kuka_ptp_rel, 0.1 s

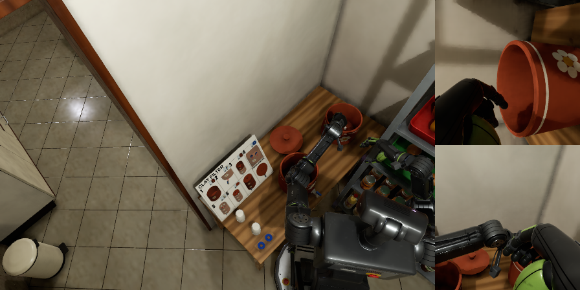R joints 44 18 -16 132 51 -97 46, 426 -48 419, 7 56 -83, 92 29 27, 52, tips 15 13 124, 21 80 126, 4 80 125, -13 81 122, -27 83 109. L joints 54 3 -41 59 17 -52 -33, 712 48 198, 54 36 -77, -55 83 0, 45, tips 15 -6 124, 15 -88 125, 6 -43 74, -10 -40 66, -22 -39 60. Torso joints 470. Base. Camera -229 329 1645, 44 20 -88, 18 -98 -13

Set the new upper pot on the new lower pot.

R: GRIP(52.1)
L: GRIP(55.1)
L: SET_thumb({thumb_x 0.0, thumb_y 6.0, thumb_z 0.0})
L: SET_index({index_x 2.0, index_y -5.0, index_z 0.0})
L: SET_middle({middle_x -1.0, middle_y -8.0, middle_z 20.0})
L: SET_ring({ring_x 0.0, ring_y 0.0, ring_z 17.0})
L: SET_little({little_x 0.8, little_y 3.1, little_z 8.5})
